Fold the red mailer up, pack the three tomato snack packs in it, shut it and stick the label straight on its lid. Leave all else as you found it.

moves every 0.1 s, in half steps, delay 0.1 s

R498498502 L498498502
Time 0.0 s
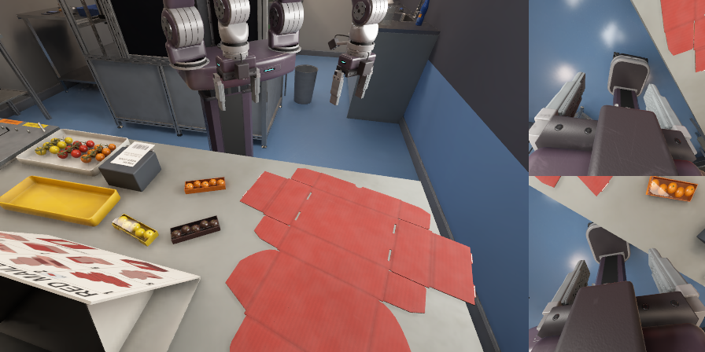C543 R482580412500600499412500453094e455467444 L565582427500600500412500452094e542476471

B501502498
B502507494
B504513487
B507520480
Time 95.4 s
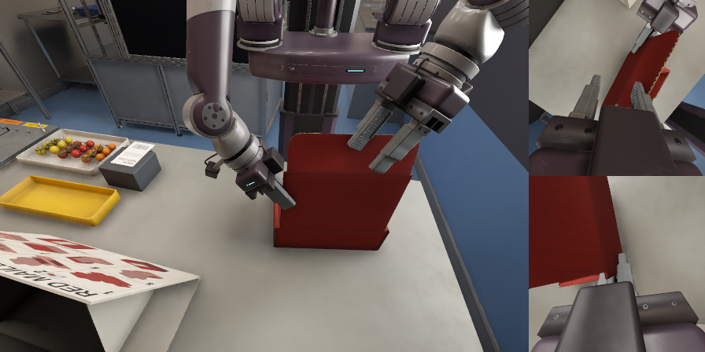C543 R513592329559581495492499400008e486490373 L539558323454588487474500597050e580465384

L505540523502520498500
L503546523500520498500
L505550521500518500500
L506546517498518500495
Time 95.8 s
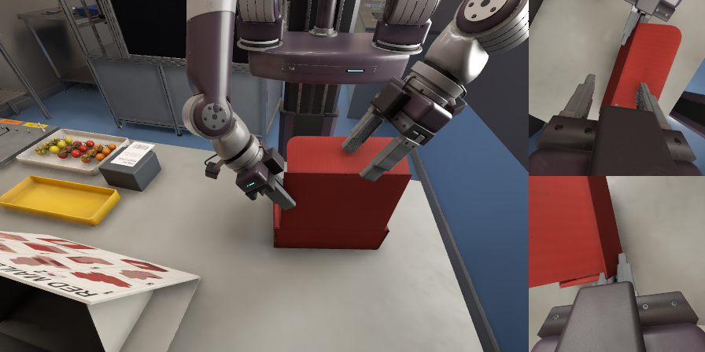C543 R513592328559581495492500400008e486491373 L539565328452588495487499599066e580469382

L506538515498516498500
R497496506500502500527 L505526511498512498500
R494496515
R475498517
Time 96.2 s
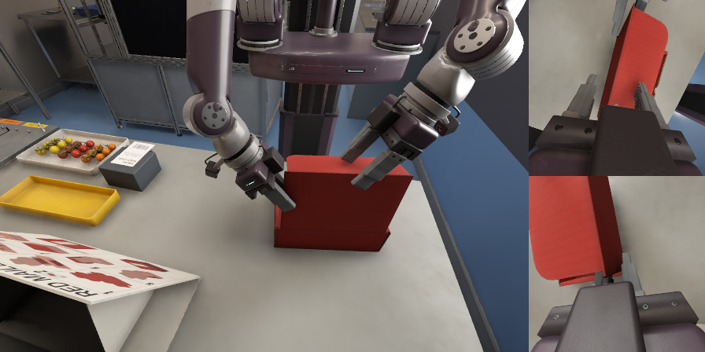C543 R512592329559581494491499400033e486490373 L540572330452588499496499600061e580473380

R447498507 L502502502
R439508520501500506500
R457530559502500514500
R487546591503500521536
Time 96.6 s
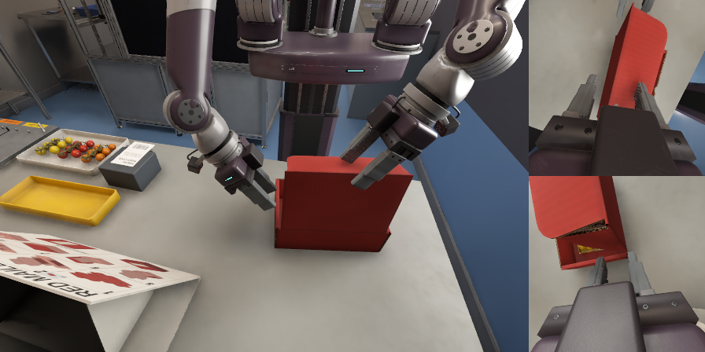C543 R502594333556582494491499400034e481490375 L540572330452588499497499600061e580473379

R514552611503500523500
R531554595503500523500
R534552557501500518500
R527538524503498510500
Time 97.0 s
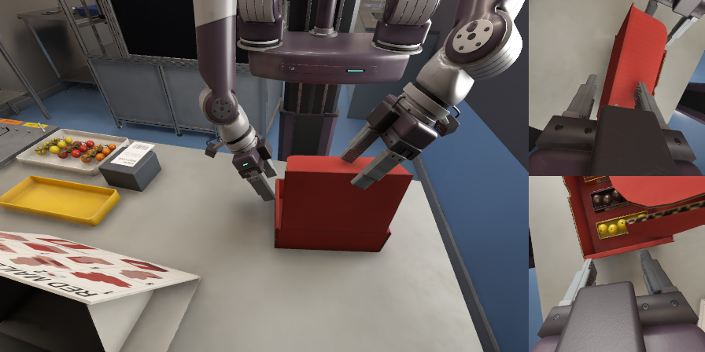C543 R505605353543590495491499400070e485488380 L540572330452588499497500600061e580473379

R513516508
hold
hold
hold
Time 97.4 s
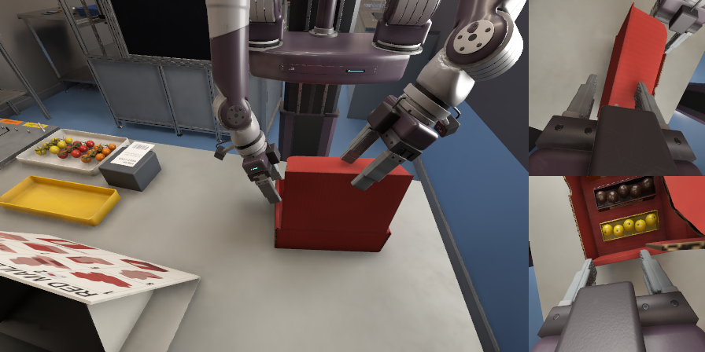C543 R508609354541591497491500400070e488491380 L540572330452588499497499600061e579473379

R500502498500496500500
R499506492500492500500
R499508494
R500508498
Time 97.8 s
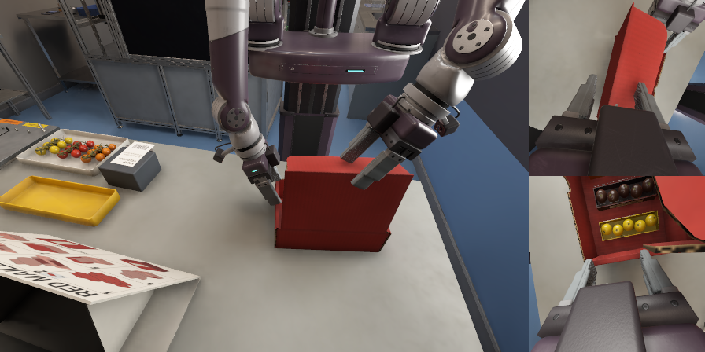C543 R508610353541591498495500400070e488492379 L540572330452588499497500600061e579473379

R502510502
R502510502 L501502504500500500494
R500510502 L502508516
R500514502 L504518531498500500493
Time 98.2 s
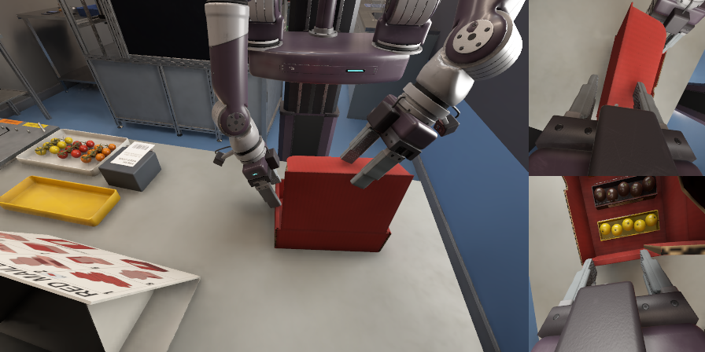C543 R508611353541591498495500400070e488494378 L540572331452588499496499600055e580473379

L505530549498504500500
L505542563500510500505
L505554563500514498500
L504562555500514498509
